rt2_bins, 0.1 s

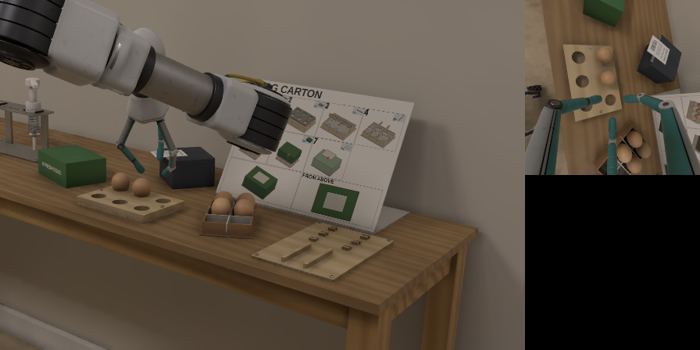R 598 6 109, 42 18 -89, 71 -68 20, 47, tips 0 -30 200, 26 15 200, -26 15 199. Base. Camera -710 -970 553, 85 46 -27, 49 -87 5

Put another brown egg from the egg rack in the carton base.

0 129 135 125 129 125 133 187 128 128 128 128 128 128 128 128 128 128 128 128
